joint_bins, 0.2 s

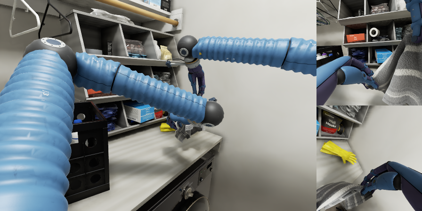R joints 122 13 -101 76 -97 103 -98, 792 2 299, -10 -15 -98, 86 -51 -1, 1, tips 11 29 145, 24 44 143, 3 46 143, -11 42 138. L joints 121 26 -114 117 53 -105 165, 734 83 170, 71 -2 -70, -29 -92 -27, 3, tips 14 -29 145, 22 -47 143, 5 -49 143, -10 -42 138. Torso joints 460. Camera 26 175 432, 97 1 -24, 2 -100 5

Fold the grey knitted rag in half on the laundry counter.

124 141 135 140 123 104 111 0 128 128 128 128 128 128 128 128 128 128 128 128 134 133 131 127 140 141 105 0 128 128 128 128 128 128 128 128 128 128 128 128 128
